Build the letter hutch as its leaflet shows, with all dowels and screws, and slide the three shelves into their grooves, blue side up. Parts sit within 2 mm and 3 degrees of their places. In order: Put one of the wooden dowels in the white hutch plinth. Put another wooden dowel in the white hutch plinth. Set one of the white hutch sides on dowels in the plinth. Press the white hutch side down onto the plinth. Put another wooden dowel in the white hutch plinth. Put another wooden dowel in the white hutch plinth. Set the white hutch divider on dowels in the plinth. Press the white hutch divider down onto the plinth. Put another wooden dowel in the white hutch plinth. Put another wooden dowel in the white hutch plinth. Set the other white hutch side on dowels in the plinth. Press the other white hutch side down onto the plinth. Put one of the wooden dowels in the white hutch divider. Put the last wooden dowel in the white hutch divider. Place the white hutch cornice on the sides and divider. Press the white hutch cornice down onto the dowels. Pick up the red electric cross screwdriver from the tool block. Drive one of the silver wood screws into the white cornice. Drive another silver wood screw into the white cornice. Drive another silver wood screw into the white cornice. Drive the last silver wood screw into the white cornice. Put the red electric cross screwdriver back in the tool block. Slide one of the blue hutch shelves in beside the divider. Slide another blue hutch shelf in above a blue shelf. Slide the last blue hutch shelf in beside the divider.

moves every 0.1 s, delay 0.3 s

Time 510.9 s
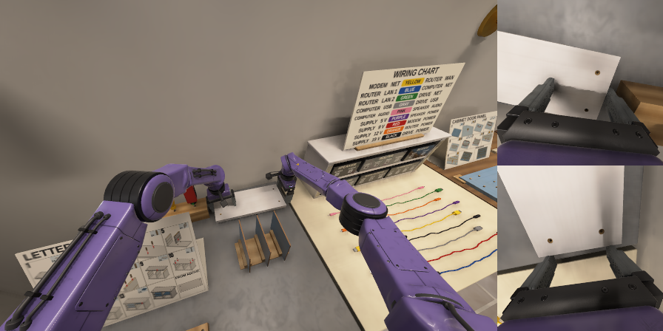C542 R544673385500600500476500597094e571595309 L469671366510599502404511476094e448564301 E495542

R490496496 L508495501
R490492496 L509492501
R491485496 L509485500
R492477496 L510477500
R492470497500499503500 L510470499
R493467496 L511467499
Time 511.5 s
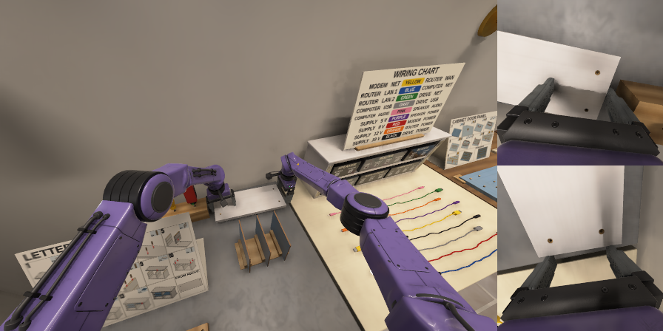C542 R544672385500600500476500597094e573594309 L470670366510599502404511476094e448563300 E495542

R493466496 L511466499
R493466496 L511465499
R492466496 L510465499
R493466495 L510465499
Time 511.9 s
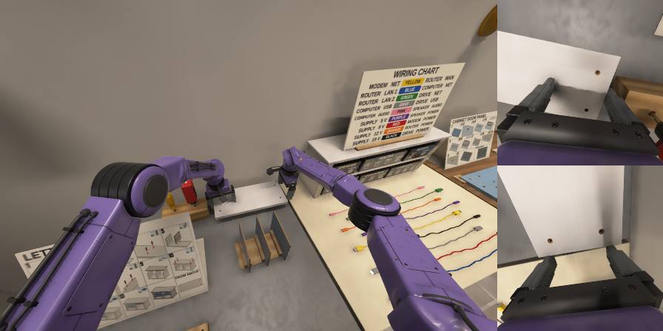C542 R544663385500600500475500597094e577590309 L470661365510599503404511475094e448556299 E495542

R493465495 L511466498
R494466494 L511466498
R494467492 L511467495
R494468489 L511468492
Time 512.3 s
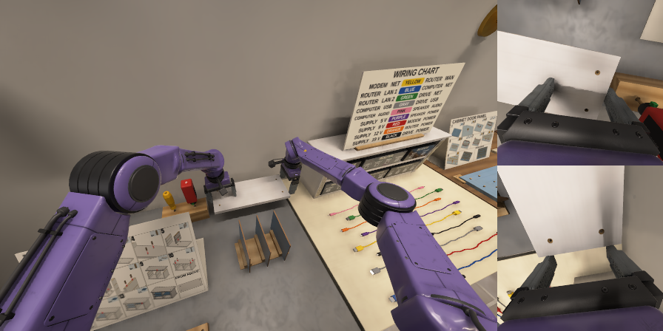C542 R545650384500600500475500597094e582583309 L471648365510599503404510475094e448546295 E495542

R495470485 L512470488
R496472481 L513472485
R497475477 L513475481
R497478475 L513478478
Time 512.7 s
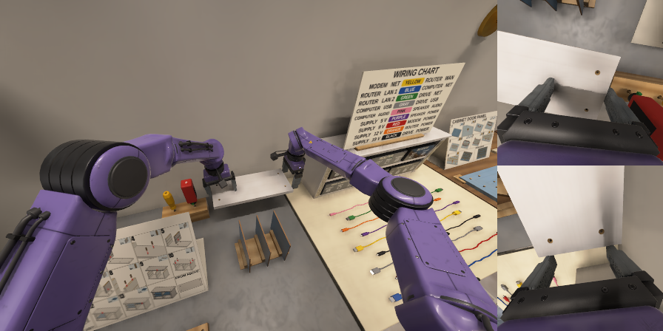C542 R546640382500600500475500597094e585579308 L472638363510599503404510475094e447540292 E495542

R497482472 L513482475
R497486470 L513486474
R497490468 L513490472
R497493466 L513493470
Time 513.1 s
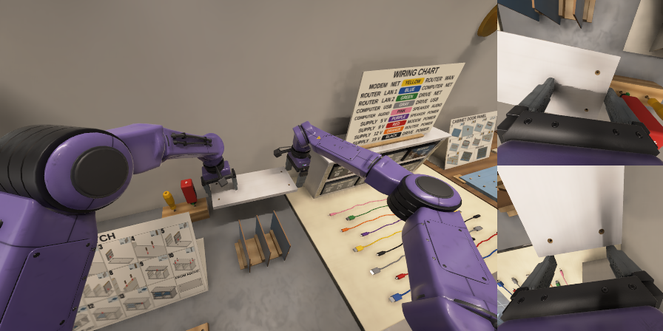C542 R548631375500600500475500597094e595573303 L474629355510599503404510475094e448529284 E495542

R497494465 L513494469
R497495465 L512495468
R497496466 L512496469
R497496467 L512496470
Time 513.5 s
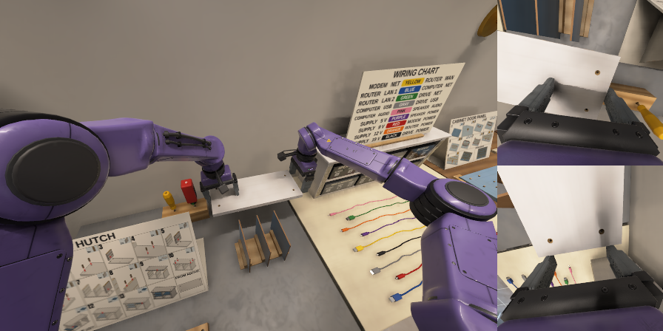C542 R550628364500600500475499597094e604572297 L476626344510599503404510475094e448522277 E495542

R497497471 L512496475
R496497478 L510497482
R495497486 L509497490
R494498492 L508498496
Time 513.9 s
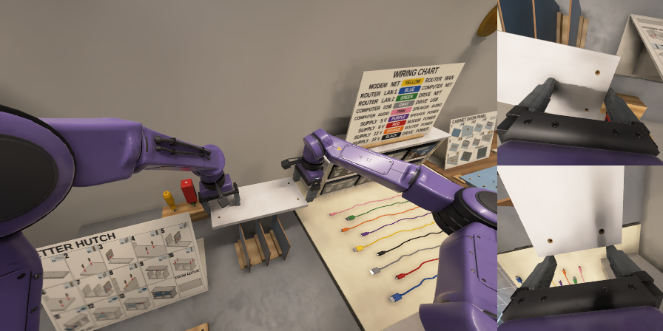C542 R551627354499600500475499597094e609572292 L477626334510599503404511475094e449518271 E495542

hold
R493498497
hold
hold
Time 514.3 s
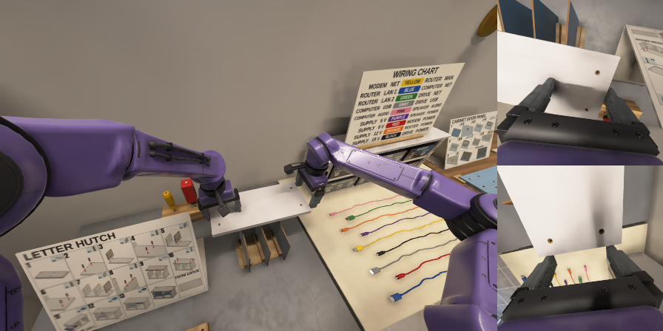C542 R552627348499600500475500597094e612572289 L478625329510599502404510475094e449516268 E495542

R493498498 B500500497
B498500488
B496500475
R495498497 B495500462
B493500451
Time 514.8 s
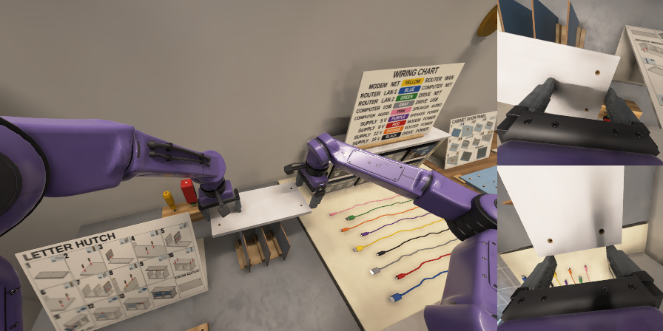C542 R552627348499600500475500597094e613572288 L478625329510599502404511475094e450516268 E495542

R496498496 L509497501 B492500440
B490501432
L508497501 B490501426
B489501424
